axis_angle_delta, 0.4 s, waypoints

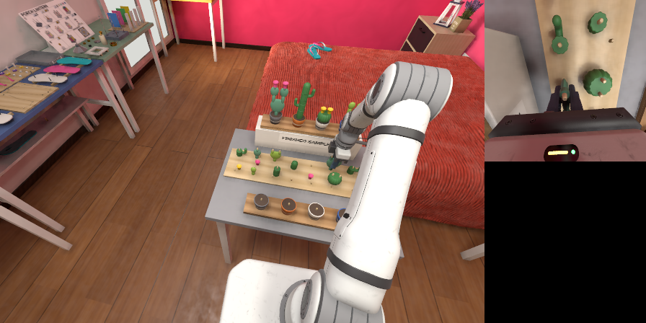R 626 -128 46, 0 0 -100, -100 5 0, 14. Base. Camera 0 162 752, 63 10 -77, 16 -99 0

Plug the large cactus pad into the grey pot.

position: 0.2 0.0 0.3; rotation: -0.12 -0.99 0.02 0.1; gripper: 0.8
base: 0.0 0.0 0.0
